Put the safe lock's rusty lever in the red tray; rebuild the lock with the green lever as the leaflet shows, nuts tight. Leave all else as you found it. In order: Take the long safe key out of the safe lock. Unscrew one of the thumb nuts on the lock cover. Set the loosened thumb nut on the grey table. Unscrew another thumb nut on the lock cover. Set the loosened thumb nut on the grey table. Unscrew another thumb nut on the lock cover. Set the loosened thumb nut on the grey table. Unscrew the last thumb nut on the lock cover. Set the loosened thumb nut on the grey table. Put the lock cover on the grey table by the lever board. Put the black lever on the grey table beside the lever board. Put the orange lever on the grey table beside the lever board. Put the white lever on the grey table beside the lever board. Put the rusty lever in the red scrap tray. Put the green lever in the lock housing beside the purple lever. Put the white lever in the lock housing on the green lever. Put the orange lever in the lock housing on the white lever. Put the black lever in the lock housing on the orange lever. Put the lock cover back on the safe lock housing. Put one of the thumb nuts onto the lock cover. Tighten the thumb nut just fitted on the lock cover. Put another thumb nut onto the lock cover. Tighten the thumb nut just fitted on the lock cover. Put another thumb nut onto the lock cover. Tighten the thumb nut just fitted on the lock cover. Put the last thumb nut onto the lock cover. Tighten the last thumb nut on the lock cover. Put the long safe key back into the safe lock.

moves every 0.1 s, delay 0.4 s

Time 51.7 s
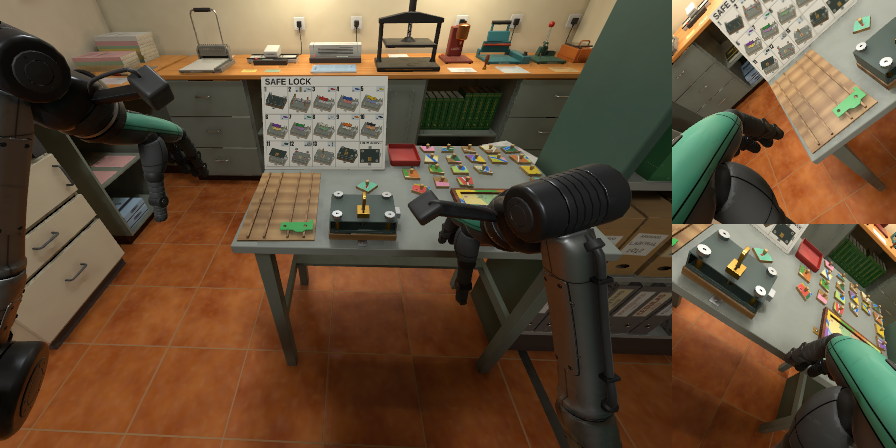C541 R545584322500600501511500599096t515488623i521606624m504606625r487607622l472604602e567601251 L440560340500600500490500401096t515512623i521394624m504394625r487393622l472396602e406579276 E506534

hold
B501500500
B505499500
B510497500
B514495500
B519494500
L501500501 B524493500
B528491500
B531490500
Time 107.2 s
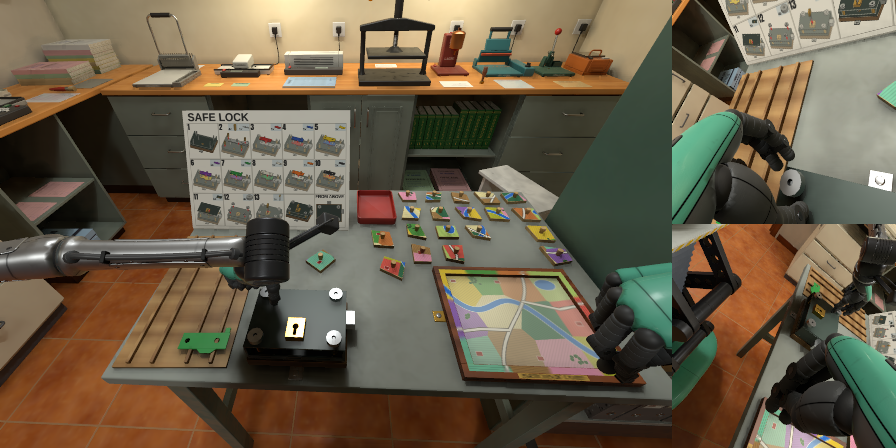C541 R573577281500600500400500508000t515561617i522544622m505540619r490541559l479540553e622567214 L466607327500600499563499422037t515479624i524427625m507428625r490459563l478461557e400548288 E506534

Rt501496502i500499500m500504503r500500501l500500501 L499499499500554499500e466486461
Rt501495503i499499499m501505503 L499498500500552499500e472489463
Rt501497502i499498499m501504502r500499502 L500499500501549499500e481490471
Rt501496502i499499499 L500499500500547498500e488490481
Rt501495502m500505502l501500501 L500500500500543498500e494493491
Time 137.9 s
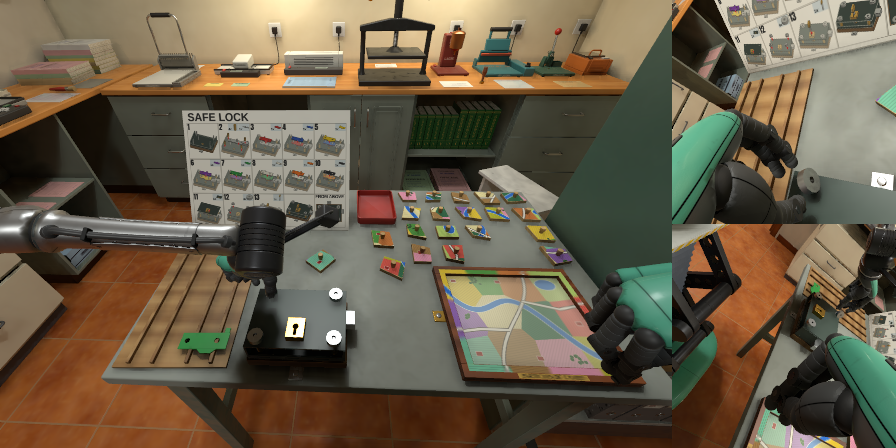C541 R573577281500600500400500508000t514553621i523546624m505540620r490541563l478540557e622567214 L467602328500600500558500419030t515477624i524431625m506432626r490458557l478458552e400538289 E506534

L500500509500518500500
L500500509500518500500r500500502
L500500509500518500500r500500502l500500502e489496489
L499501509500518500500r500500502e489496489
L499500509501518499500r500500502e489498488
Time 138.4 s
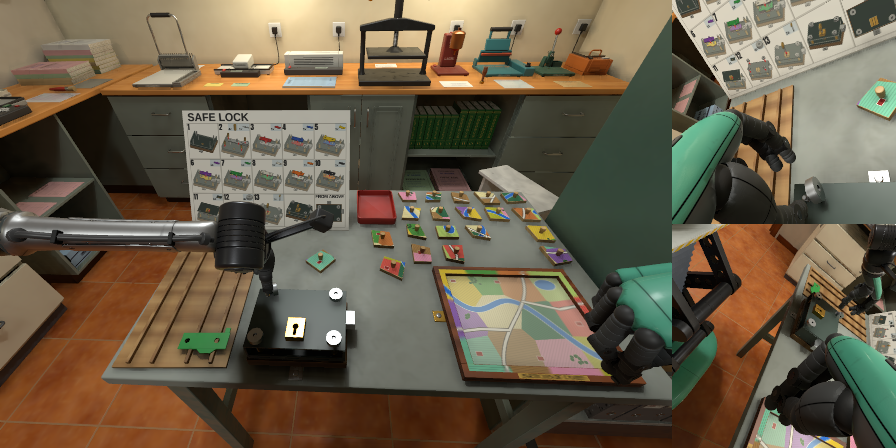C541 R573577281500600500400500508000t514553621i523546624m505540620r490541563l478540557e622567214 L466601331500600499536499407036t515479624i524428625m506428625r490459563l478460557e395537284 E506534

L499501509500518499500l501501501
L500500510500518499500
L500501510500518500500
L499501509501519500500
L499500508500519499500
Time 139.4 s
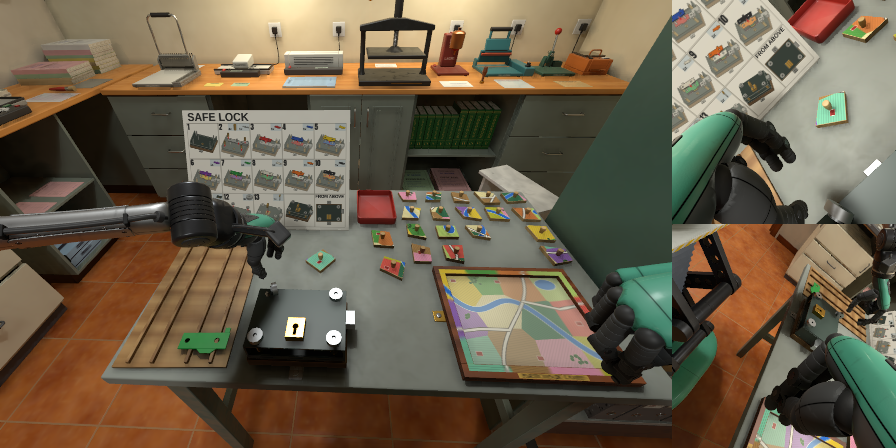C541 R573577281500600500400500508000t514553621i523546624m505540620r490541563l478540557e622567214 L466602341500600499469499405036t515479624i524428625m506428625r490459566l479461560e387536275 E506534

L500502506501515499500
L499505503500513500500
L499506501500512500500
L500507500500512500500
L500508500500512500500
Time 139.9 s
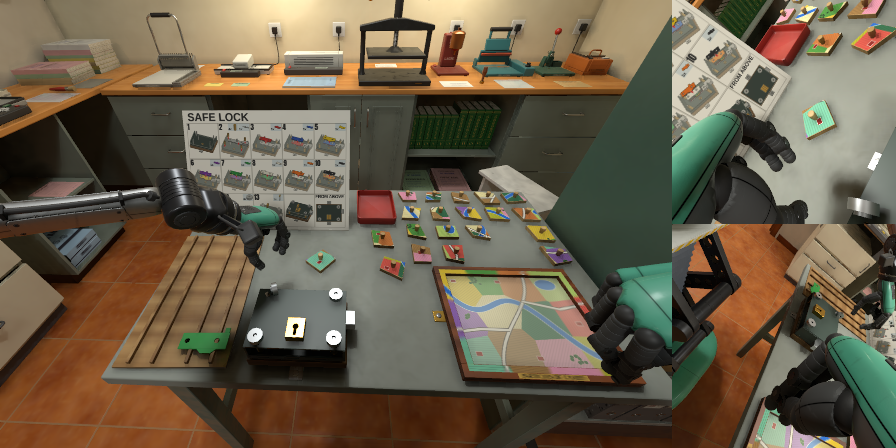C541 R573577281500600500400500508000t514553621i523546624m505540620r490541563l478540557e622567214 L466603346500600500441500419036t515479624i524428625m506428625r490459566l479461560e387535275 E506534

L500508500500512500500
L500507500500513500500
L501507501500513500500
L501507501500512500500
L500507500500512500500
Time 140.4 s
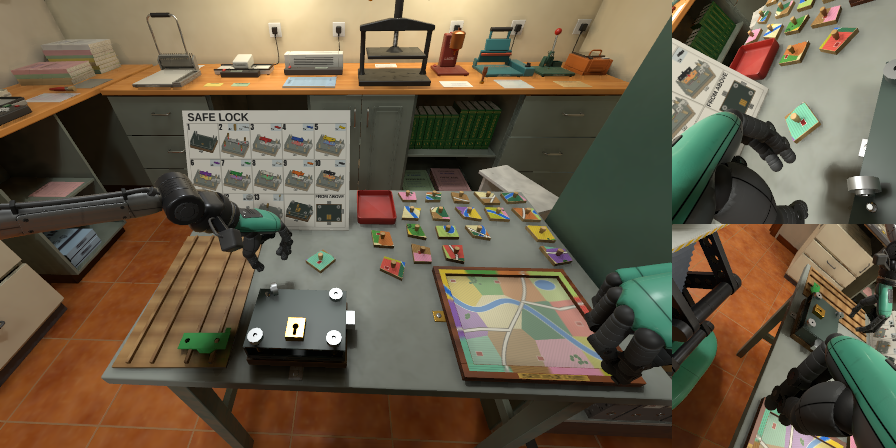C541 R573577281500600500400500508000t514553621i523546624m505540620r490541563l478540557e622567214 L466607346500600500425500434036t515479624i524428625m506428625r490459566l479461560e387536276 E506534

L500507500500512499500
L499507501500512500500
L500507501500512500500
L500507501500512500500e506503507
L500507500500512500500
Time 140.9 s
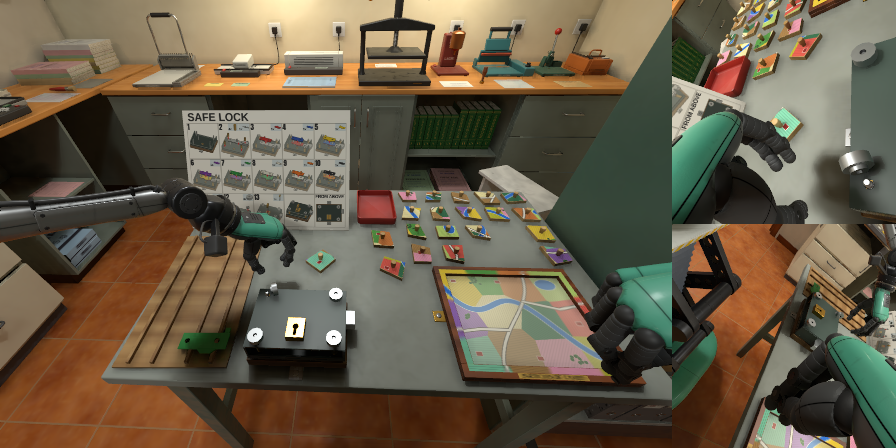C541 R573577281500600500400500508000t514553621i523546624m505540620r490541563l478540557e622567214 L466611346500600500412500453036t515479624i524428625m506428625r490459566l479461560e389539278 E506534

L500506501500512500500
L500507500500512500500
L500507501500509500500
L500507500500506500500
Rt501496502 L500508500500503500500
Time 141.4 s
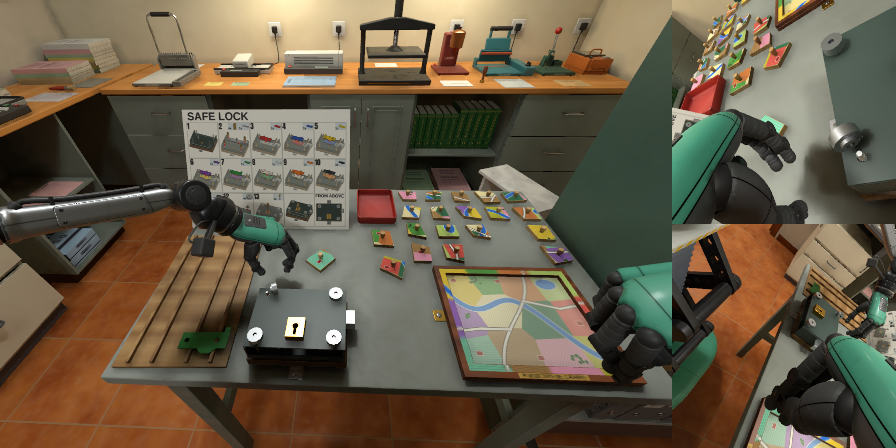C541 R573577281500600500400500508000t514553621i523546624m505540620r490541563l478540557e622567214 L466614347500600500404500474036t515479624i524428625m506428625r490459566l479461560e392541281 E506534

L500510500
Rt501495502 L500511500
Rt501494502i500502500m501509505 L501510500
Rl501500501 L501506500
Rt501495502i500501500m501508505
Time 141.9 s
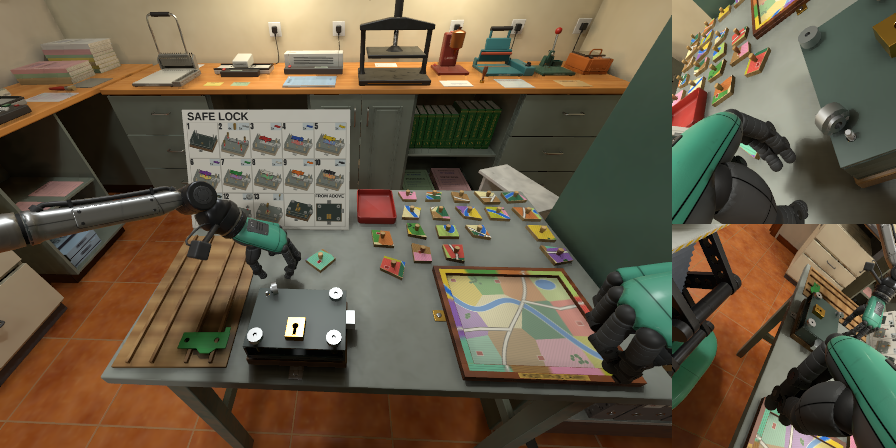C541 R573577281500600500400500508000t514553621i523547624m505540620r490541563l478540557e622567214 L466619347500600500401500483036t515479624i524428625m506428625r490459566l479461560e394544283 E506534

Rt501498501i500500499m501507504l501500500
Rr500500499l500500499
Rt501497501m501508504
Rt501495502i500501500m501508505
Rt501496502
Rt501498501i500500499m501507505
Rt501496502i500501500m501508505
Rt501494502i500502500m501509505
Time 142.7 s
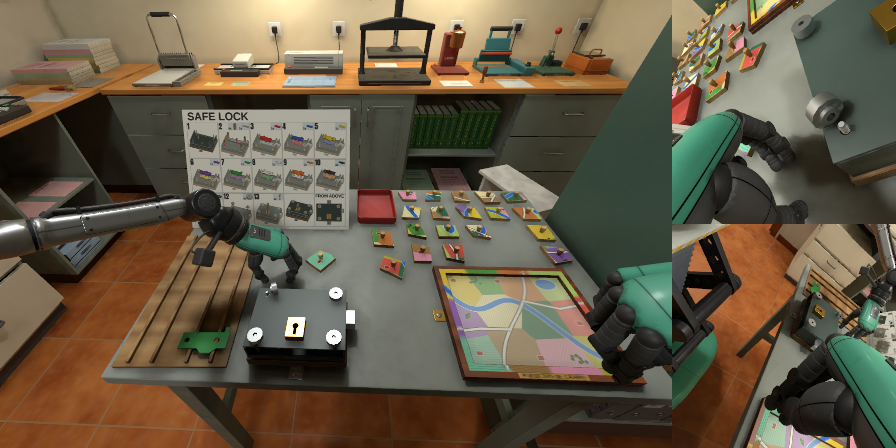C541 R573577281500600500400500508000t515553621i523546624m505540619r490541562l479539557e622567214 L467622347500600500401500483036t515479624i524428625m506428625r490459566l479461560e395545283 E506534

Rt501493502r500500501l500500501
Rt501495502m501508505
Rt501500500i500499499m501507504r499500500l501500500
Rt502501500m501506504r500500498l500500499
Rt501498501i500500499m501507504l500500498
Rt501494502i500502500m501509505r500500499l500500499
Rt501493502i500503500r500500501l500500501
Rt501496502i500501500m501508505
Rt502501500i499499499m501506504l501500500
Rt502502500i499498499r500501499l501500499
Rt501498501i500500499m501507505r500501498
Rm501507504
Rt501496502i500501500m501508505
Rt501494502i500502500m501509505r500499501l500500501
Rr500499502
Rt501496502i500501500m501508505
Rt501499500i500499499m501507504
Ri500500499r500500499l500500499
Rt501496502i500501500m501508505
Rt501498501i500501500m501508504
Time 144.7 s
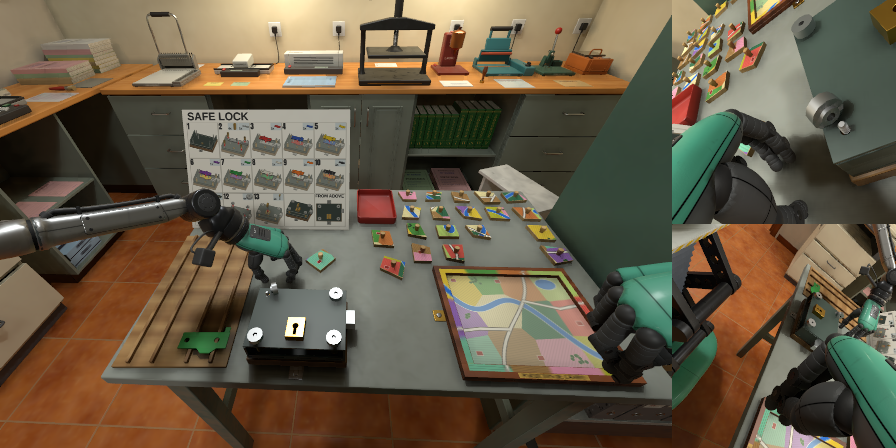C541 R573577281500600500400500508000t514553621i523547624m505540619r490540563l479539557e622567214 L467622347500600500401500483036t515479624i524428625m506428625r490459566l479461560e395545283 E506534

hold
Rt501496502i500501500m501508505
Rt501499500i500500499m501506504
Rm501507504
Rt501496501i500501500m501508505
Rt501499501i499500500m501507505
Rt501500500i499499499m501506504r500501499
Rt502502500l500501499
Rt502501500
Rr499500499
Rt501498501i500500499m501507505
Rr499500500
Rt501497501i500501500m501508505r500500501l501499501
Rt501494502i500502500m501509505r500500502
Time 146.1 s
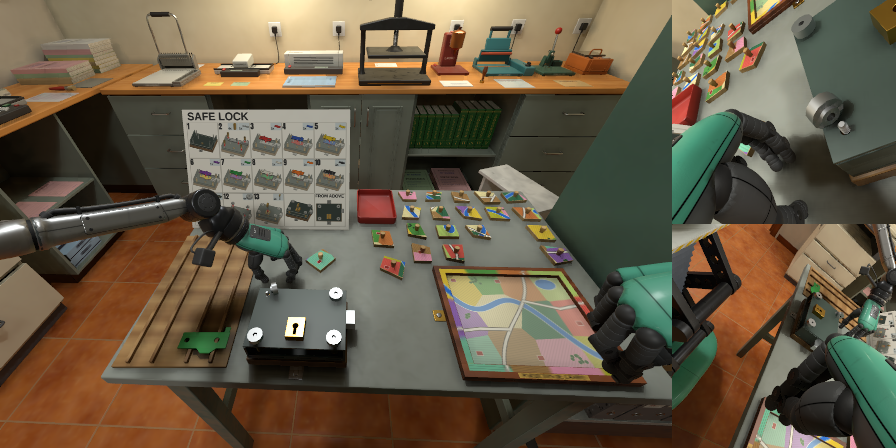C541 R573577281500600500400500508000t514553621i523546624m505540620r490541561l479540556e622567214 L467622347500600500401500483036t515479624i524428625m506428625r490459566l479461560e395545283 E506534

Rt501495502l501499502
Rt501498501i500500499m501508505l500500501
Rt502500500m501507504
Rt501499500r500500499l500501499
Rt501497501i500501500m501508504l500500499
Rt501498501
Rt501500500i500500499m501507504
Rt502501500i499499499m501506504r500500499
Rl501500499
hold
L500499500
L500492500500498500500
Rl500501500 L500482500500496500500
L499472500500493500500e492485494
L499466499500490500500e490481492
Rr500500499 L501465498501487501500
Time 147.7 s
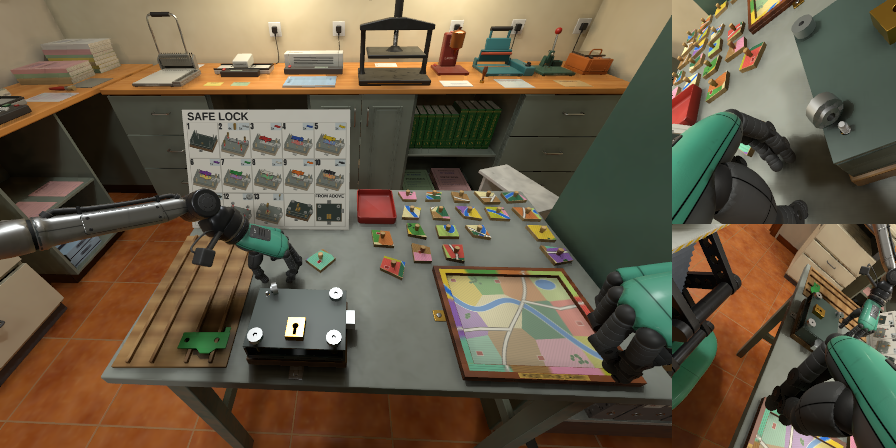C541 R573577281500600500400500508000t514553621i522546624m505540619r490541561l479540555e622567214 L467620347500600500402500482036t515479624i524428625m506428625r490459566l479461560e394545283 E506534

L502470496502485502500
L503477495503484503500
L504484494504483503500
L505488493504483504500
L506489493504483504500
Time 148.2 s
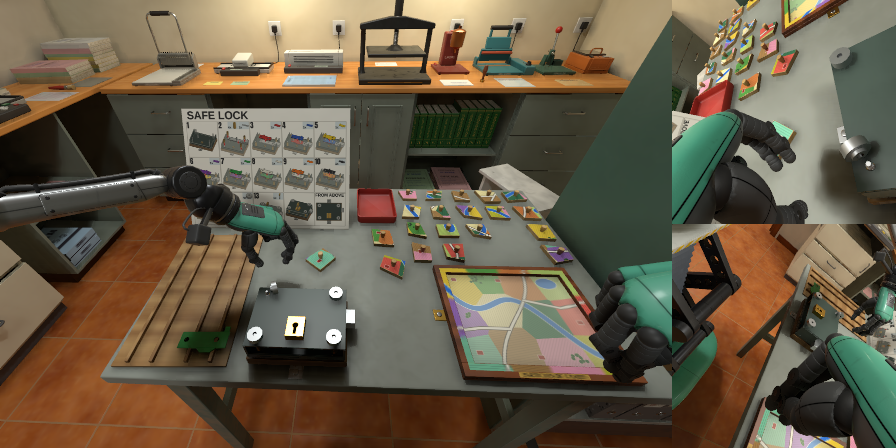C541 R573576280500600500400500508000t514553621i522546624m505540619r490541560l478540555e622567214 L467604346498600501407499463036t515479624i524428625m506428625r490459566l479461560e389536278 E506534

L505489494504483504500
L505489494504483504500
L505489494504482504500
L505489494504482504500e505492506
L506490493505483504500e507491508
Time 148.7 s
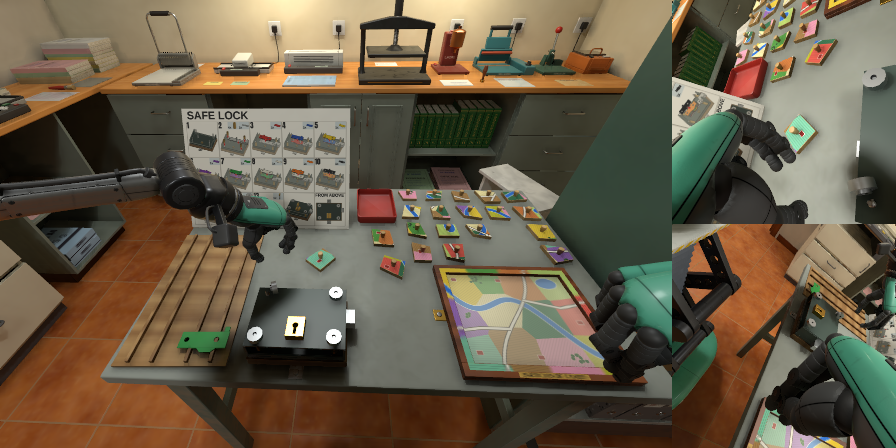C541 R573576281500600500400500508000t514553621i522546624m505540619r490541560l478541555e622567214 L469597343490599507423497437036t515479624i524428625m506428625r490459566l479461560e387532276 E506534

L506490493505483504500
L506491494504483505500
L506494495503483506500
L507498495502484507500
L508502495501485509500
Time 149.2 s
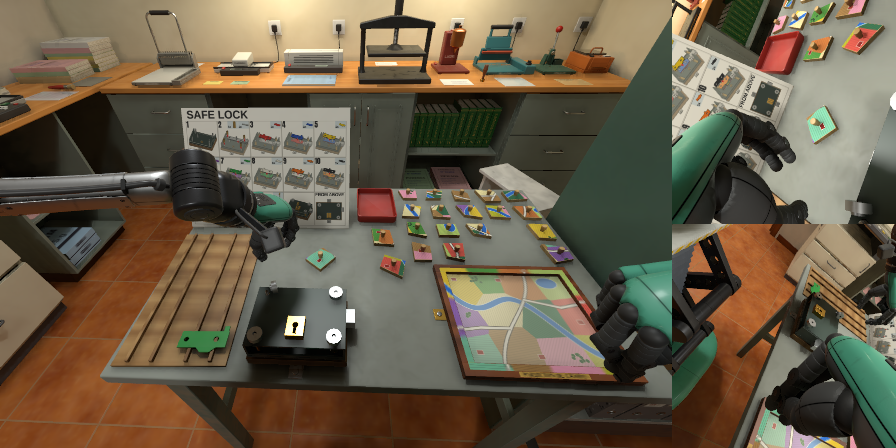C541 R573576280500600500400500508000t514553621i522546624m505540619r490541560l478541555e622567214 L471591340480597511447499415036t515479624i524428625m506428625r490459566l479461560e390528279 E506534

L508504496501485510500
L508505496501484510500
L508505496500484510500
Ri500499499 L508504495500485510500
L508504496501485510500e537498517
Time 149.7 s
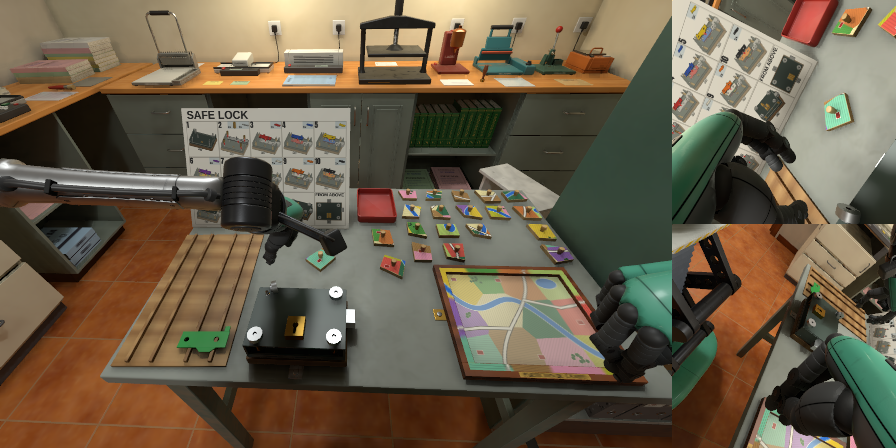C541 R573576280500600500400500508000t514553621i522546624m505540619r490541560l478541555e622567214 L474591337465593507474497404036t515479624i524428625m506428625r490459566l479461560e403526290 E506534

L508504496501485510500e537499514
Rt501498501i500500499m501507505 L508504496501485510500e538498512
Rt501497501i500501500r500500501 L507505496501485509500e538494509
Rt501496501m501508505l501499501 L506506496500487508500e535493507
Rt501495502i500502500r500500502 L506502498501489507500e531491504
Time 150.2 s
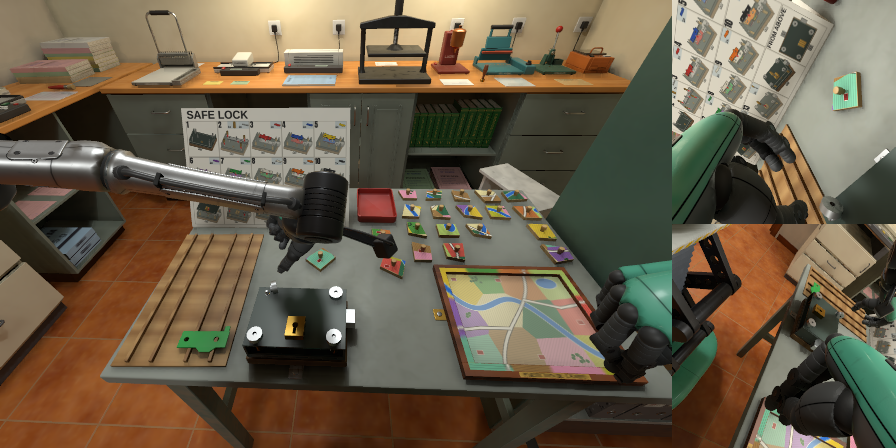C541 R573576281500600499400500508000t514553621i523546624m505540619r490541560l478541555e622567214 L477593334448586495503496400036t515479624i524428625m506428625r490459566l479461560e422526300 E506534

Rt501499501i500500499m501507505l500499501 L504504498500491506500e525495502
Rt501501500m501507504 L503500499500494504500e518494500
Rt501498501i500501500m501508505r500500499 L501501498500497502500e510497500
Rt501494502i500503500m501510505r500500501
Rt501495502i500502500m501509505l501500501
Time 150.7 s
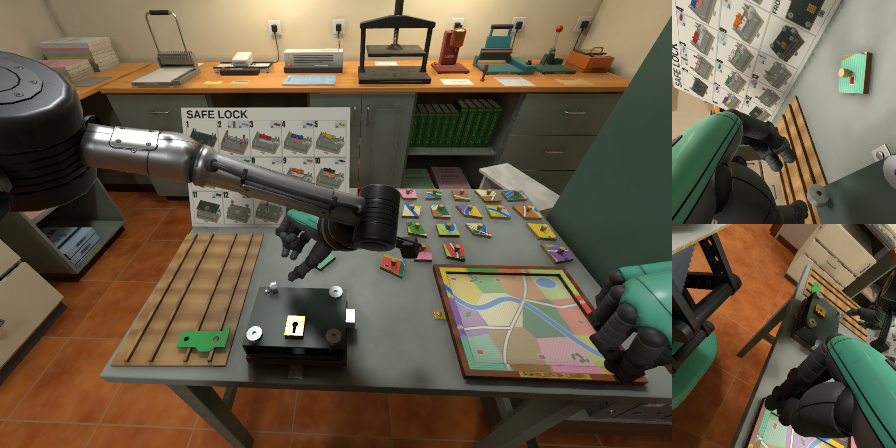C541 R573576281500600500400500508000t514553621i523546624m505540619r490541562l479539556e622567214 L480595332439578483526499403036t515479624i524428625m506428625r490459566l479461560e439523303 E506534

Rt501498501i500500499m501508505
Rt502501500i500499499m501506504r500500499l500501500
Rt501500500m501507504l500501499 Li500499500
Rt501496502i500501500m501508505 Lt500506501i499492501m499507497
Rt501494502i500502500m501509505r500500501l501500500 Lt500517502i496480502m499521482
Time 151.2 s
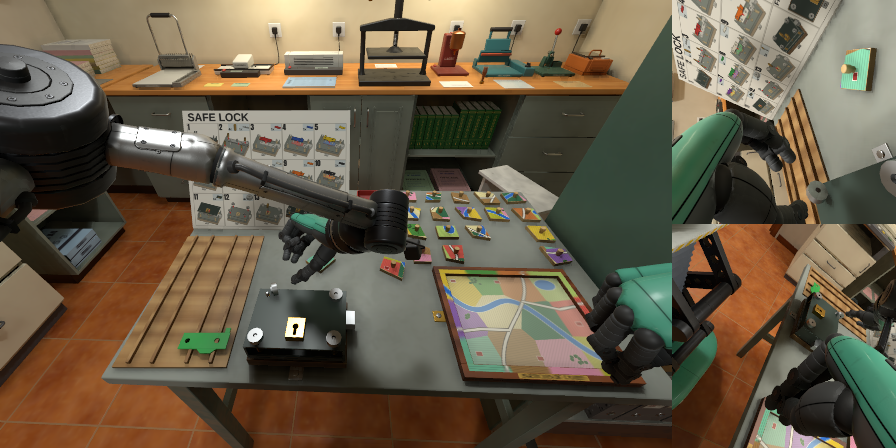C541 R573577281500600500400500508000t514553621i523546624m505540619r490541563l479539557e622567214 L481596332438577482528500404036t515479624i524428625m506428625r490459566l479461560e441522303 E506534

Rl500499501 Lt500527500i495472499m500528462
Rt501496501m501508505r500500502 Lt500526498i494476497m500518462
Rt501500500i500500499m501507504r500500501 Lt500517497i495487497m501506471
Rt501501500i500499499m501506504r500500499l501500499
Rr500500498l501501498 Lm501500493
Rt501497501i500501500m501508505
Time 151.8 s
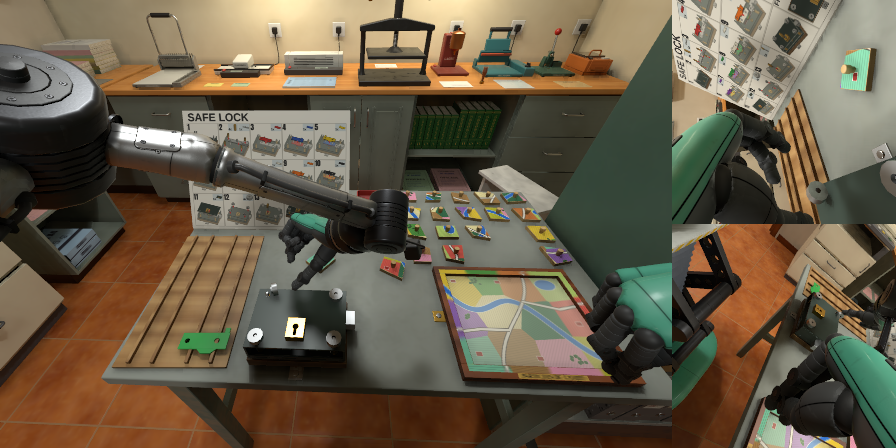C541 R573577281500600500400500508000t514552621i523546624m505540619r490541563l479539557e622567214 L481596332438577482528500404057t515500626i520403626m505454595r490459566l479461560e441522303 E506534

Rt501493502i500503500m501509505r499500500l500500501 Lt500499500i499501500
Rt501494502r500500502 L499500500t500496501i499504501
Rt501500500i500500499m501507504r500500501 L497502500t500494501i499504501e501495499
Rt502504499i499498499m501505504r500500499l500500499 L497504499t500492501i500503500
Rt502503499m501506504r500501498 L497504498t500492500i500502499
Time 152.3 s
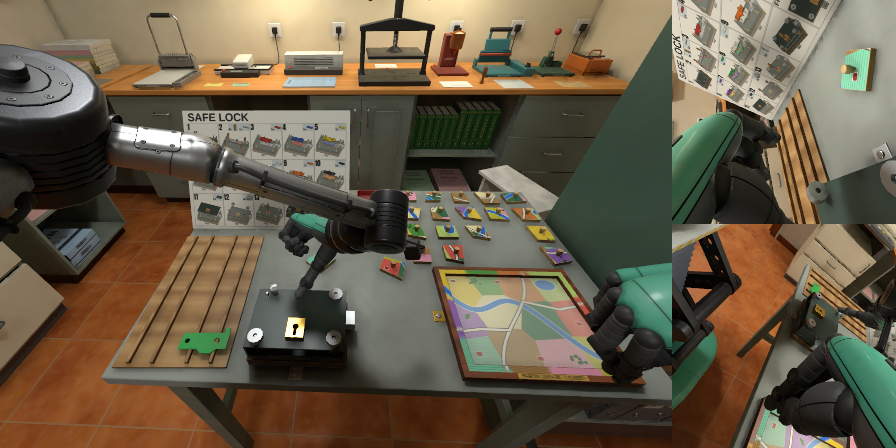C541 R573577281500600500400500508000t515552621i523546624m505540619r490541562l479540555e622567214 L481596332438577482528500404071t515512623i516396624m507456574r490459566l479461560e441522303 E506534

Rt501499501i500501500m501507505 L497504498t500490500i500505499
Rt501498501r500500499 L497503498t500495500i500503498
L497504498t500492500i500503498
Rt501496501i500502500m501509505r500500501l501500501 L496504499t500493500i500506499
Rr500500502 L496504499t500489500i500511500
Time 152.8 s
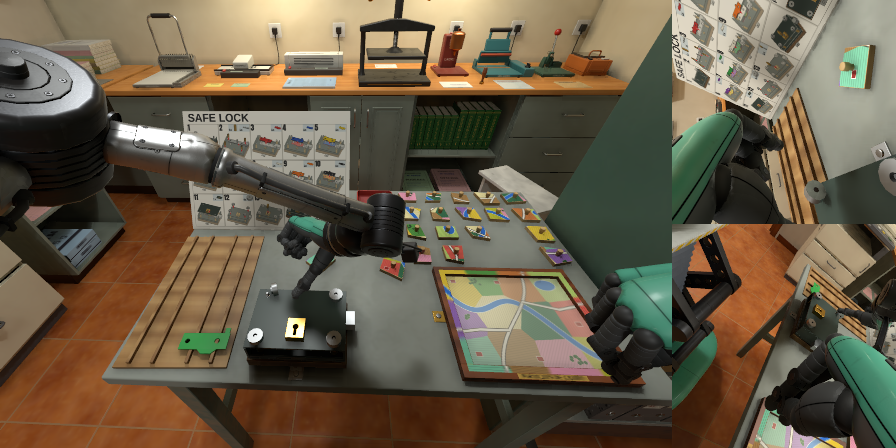C541 R573577281500600500400500508000t514552621i523546624m505540619r490541562l478540556e622567214 L479598332438577482528500404055t515501624i515407627m507456574r490459566l479461560e441522303 E506534

Rt501498501i500501500m501508505 L496505499t500497500i500504500
Rt502503499i499498499m501506504r500500499 L495506498t500501500
Rl500500499 L494506498t500497500i500504500
Rt501500500i500500499m501507504r500500498 L494506498i500505500
Rt501501500i500499499 L495506498t500495500i500505500
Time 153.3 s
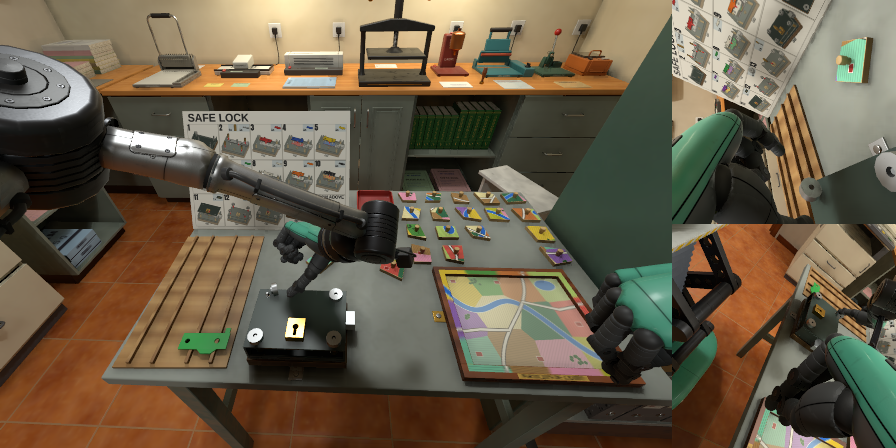C541 R573577281500600500400500508000t514552621i523546624m505539619r490541563l479540556e622567214 L478600331439577482528500404037t515489624i515418625m507456574r490459566l479461560e440523303 E506534

Rl500501499 L495506498t500496500i500505500
Rt501499501i500501500m501508505 L495506499t500496500i500505500
Rt501496501i500502500m501509505r500500501l500500501 L497504500t500496500
Rt501495501r500500502 L499502500t500501500i500501500
Rt501498501i500501500m501508505l501499502 Lt500496499i500505499l500500499
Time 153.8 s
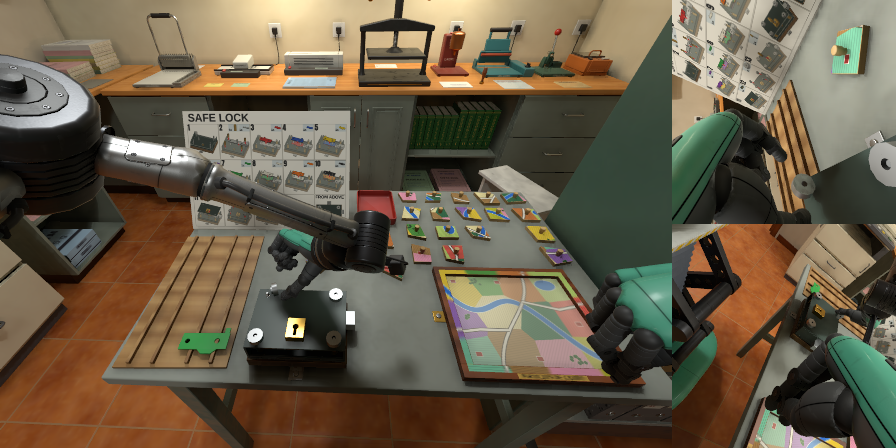C541 R573577281500600500400500508000t514552621i523546624m505540619r490541561l479540556e622567214 L475603330438577482528500404031t515485624i515422625m507456574r490459566l479461560e438524303 E506534

Rt502504499i499498499m501505504r499500500l501500500 Lt500498500i500501500l499500500
Rm501505503r500500498l500500499 Lt500496500i500504500l500500499
Rt501499500i500500499m501507504l500501498 Lt500500501i500498500l500500501
Rt501497501i500501500m501508505r500500499l500500499
Rt501499501i500500499m501507505r500500501l501500501 Li500498500
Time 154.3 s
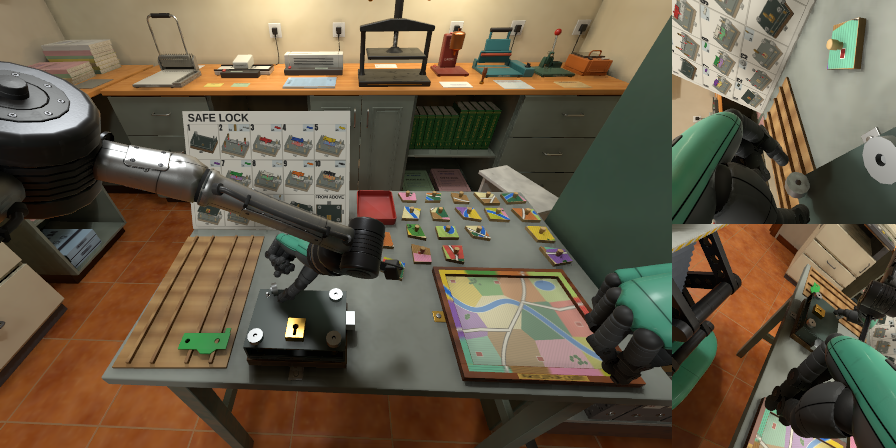C541 R573577281500600500400500508000t514552621i523546624m505540619r490541563l479539557e622567214 L474605330438577482528500404024t515481624i515428625m507456574r490459566l479461559e437525303 E506534

Rt501501500i500499499m501507504l500500501
Rt501499500i500500499r500501500
Rt501494502i500502501m501509506r500500501
Rt501496501i500502500m501508505l501500501
Rt501501500i500499499m501507504
Rt501502499m501506503r500500499l501500500
Rt501500500i500500499m501507504l500500499
Rt501496501i500502500m501508505r500500499
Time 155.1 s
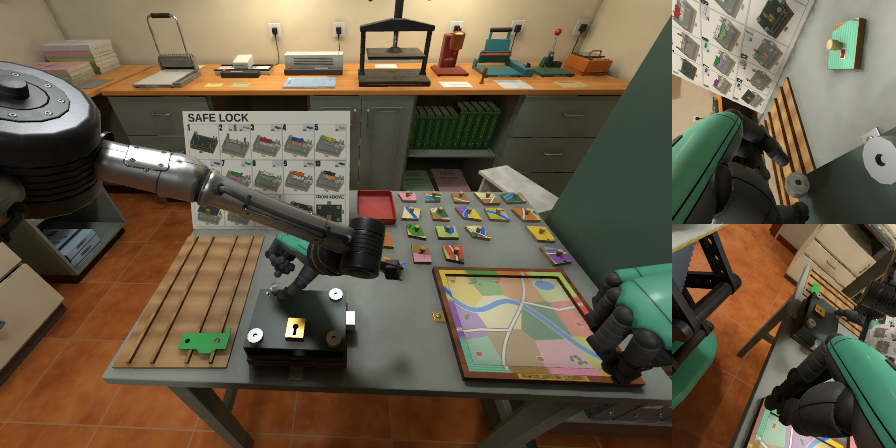C541 R573577281500600500400500508000t515552621i523547624m505540619r490541563l479540556e622567214 L474605330438577482528500404024t515480625i515427625m507456574r490459566l479461560e437525303 E506534

Rt501498501i500501500
Rt501500500i499500499m501507504
Rt501502499i499499499m501506504
Rr500500499
Rt502505498i499497498m501505503l500500499
Rt502506498r500501498
Rt502505498l500501499
Rt502503499i500499499m501506504
Rt501502499
Rt501501500i500500499m501507504l501500500
Rt501499501i500501500m501507505r500499501
Rl501499501
Rt501498501i500501500m501508505r500499502
Rt501496501i500502500m501509505l500499502 L499500500t500499499
Rr500500502 L498501499
Rt501499501i500500499m501507505 L496502499i500501500
Rt502503499i499498499m501505504r499500500 L496503499
Rt501502499i500499499m501506504r500500499l500501499 L496503499
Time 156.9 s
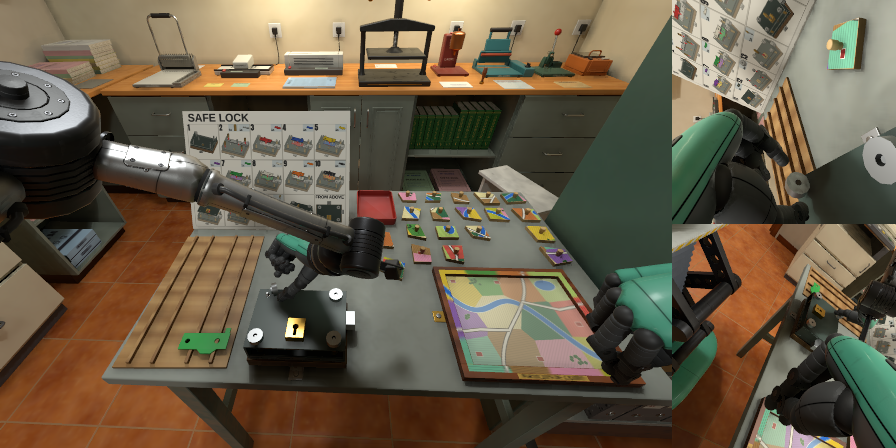C541 R573577281500600500400500508000t515552622i523547624m505540619r490541562l479540556e622567214 L474605330438577482528500404024t515480625i515427625m507456574r490459566l479461560e437525303 E506534

Rt501495501i500502500m501509505 L496504499t500496500i500504500r500500499l500500499
Rt501497501i500501500r500500501l500500501 L496503499t500501500i500499500r500501500
Rt501500501m501508505r500500501 L498502500t500496499i500505499
Rt502504499i499498499m501506504r500500499l501500500 Lt500501500i500499500r500500501
Rt501501500i500499499m501507504l501500498
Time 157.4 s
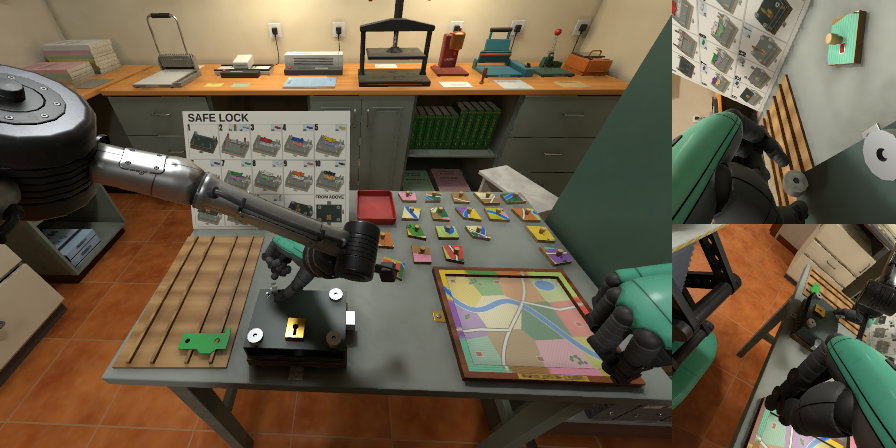C541 R573577281500600500400500508000t515551621i523546624m505540619r490541562l479540556e622567214 L472606330439577482528500404021t515478624i515428625m507456574r490459566l479461560e436525303 E506534

Rt501497501i500501500m501508505r500500499l500500499
Rr500500501
Rt501496501i500502500m501509505r500500502l500500502
Rt501499501i500501500m501508505
Rt501501499i500499499m501507504r499500500l501500500
Rr500500498l500500499
Rt501498501i500501500m501508505r500500499
Rt501501500i500500499m501507504r500500499
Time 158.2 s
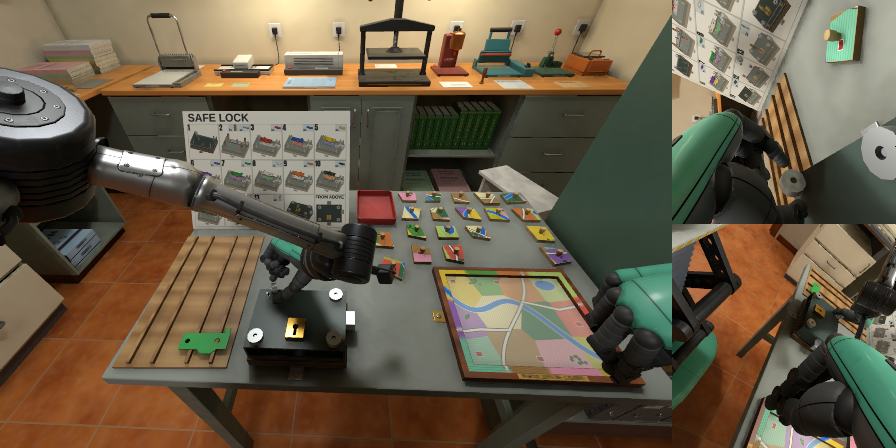C541 R573577281500600500400500508000t514552622i523547624m505540619r490541563l479540557e622567214 L471607330439577482528500404021t515478624i515428625m507456574r490460566l479461559e436526303 E506534

Rl500500499
Rt501498501i500501500m501508505
Rt501497501i500502500m501508505l501500500
Rr500500501l501500501
Rt501499501i500500499m501507505
Rt501501499m501506504
Rt501499500m501507504r500500499l500500499
Rt501496501i500502500m501509505r500501500l500500501
Rt501500501i499500500m501507505r500500501l500500501
Rt501502499m501506504r500501500l501500500
Rt501503499i499499499r500500499l500500499
Rt501501499i500499499m501507504r500500498l500500498
Rt501503499i500498499m501506504
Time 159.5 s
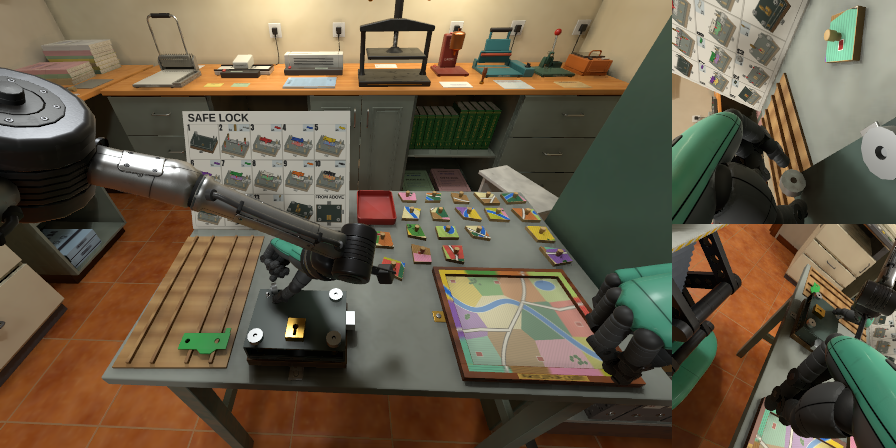C541 R573577281500600500400500508000t515552622i523547624m505540619r490541563l479540557e622567214 L471607330439577482528500404021t515478624i515428625m507456574r490460566l479461559e436526303 E506534

hold
Rt501501500i500500499m501507504
Rt501497501i500502500m501508505
Rt501496501m501509505r500500502l500500501 Lt500499500i500501500
Rt501498501i500501500m501508505l500500502 L500501500t500497500i500504500r500500499
Rt501503499i499499499m501506504r500500501l501500501 L500502500t500499500i500502500r500500499
Ri499498499r500500499l501500499 Lt500498500i500502500
Rt501501499i500499499 Lt500494499i500506499m500500498r500500498l500499498
Rt501502499i500499499r500501498 Lt500497500i500503500m499500500r500500501l500500501
Lt500497500i500504500r500500501
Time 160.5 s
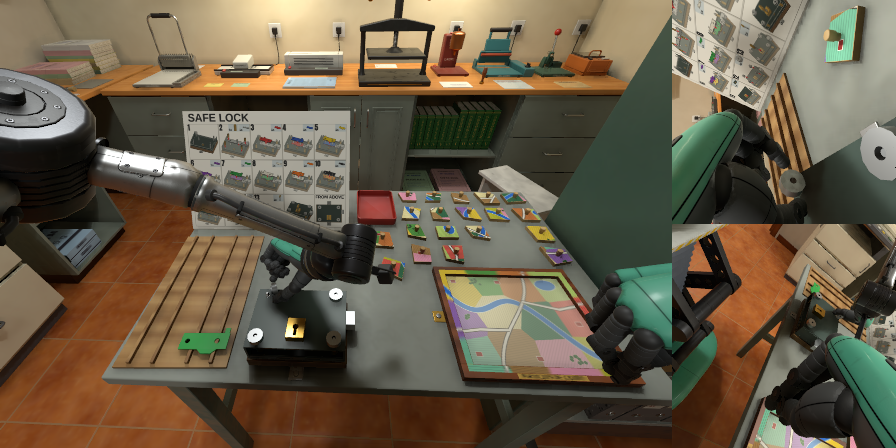C541 R573577281500600500400500508000t515551622i523546624m505540619r490541563l478540557e622567214 L471607330439577482528500404018t515476624i515431625m507456574r490460566l479461559e436526303 E506534

Rt501500500i500500499m501507504 Lt500499501i500503501
Lt500498500i500504500m500500501
Ri500501500m501507505r500500501 Lt500497500i500505500
Lt500499500i500503499
Lt500495499i501507498m500500498r500500498l501500498
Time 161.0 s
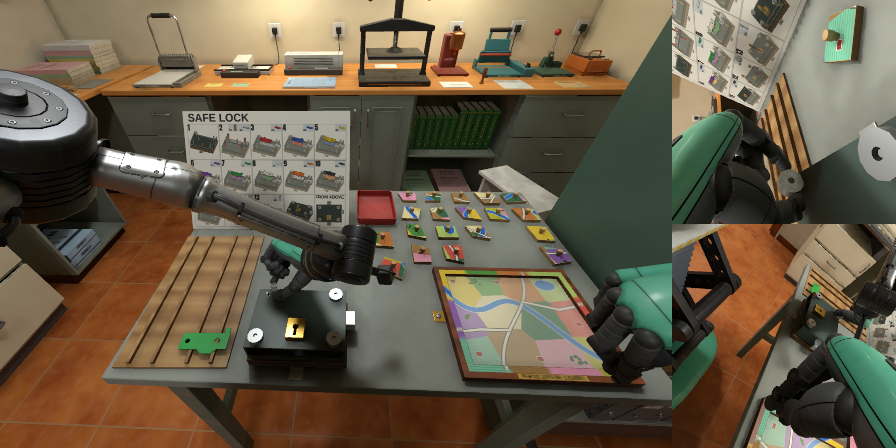C541 R573577281500600500400500508000t515551621i523546624m505540619r490542561l479540555e622567214 L471608330439577482528500404012t515472624i516435626m506456574r490460566l478461560e436526303 E506534

Lt500493498i501508497m500500497r500500497l501500497
Lt500492498i501507498m500500497r500500497
Lm500500497r500500497l501500497
Rl500500501 Lm500500497r500500497
Lm500500497r500500497l500500498
Lt501492498m500500497r500500497l500500498
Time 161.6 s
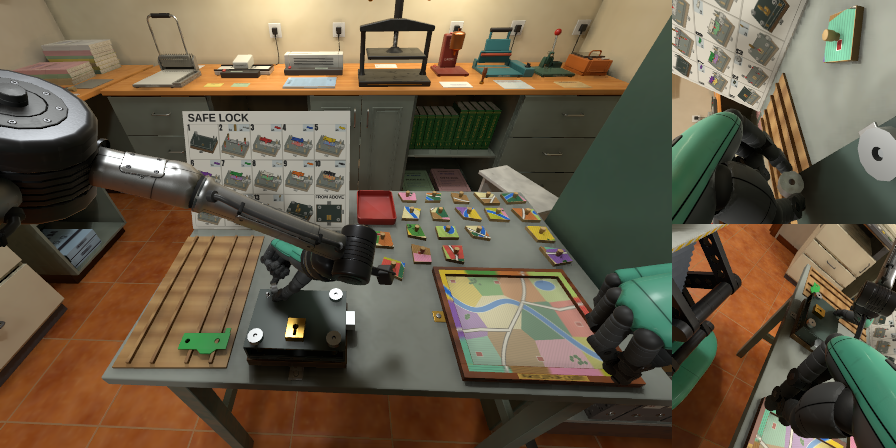C541 R573577281500600500400500508000t515551621i523546624m505539619r490541561l479540555e622567214 L471608330439577482528500404010t515472624i516438625m506456572r490460564l479461558e436526303 E506534

hold
Lm500500497r500499498l500499498
hold
hold
Lt501493499m500500499r499499499l500499499
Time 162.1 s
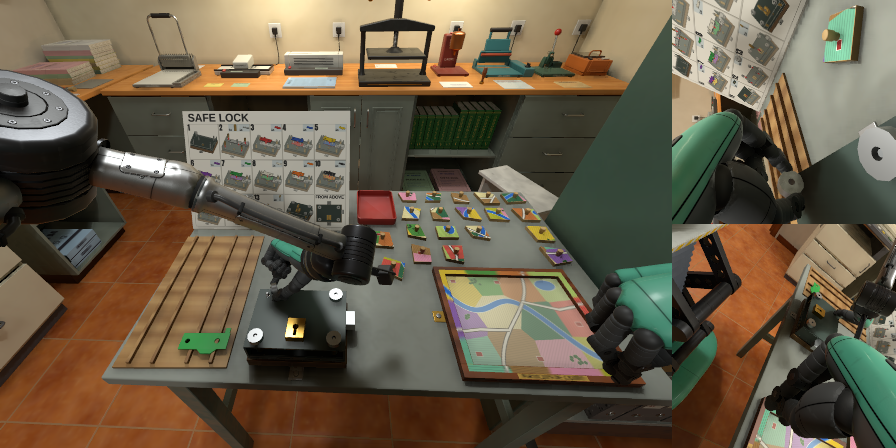C541 R573577281500600500400500508000t515551621i523546624m505539619r490542562l479540556e622567214 L471608330439577482528500404010t515472624i516438625m506456567r490460559l479461554e436526303 E506534

hold
hold
hold
hold
hold
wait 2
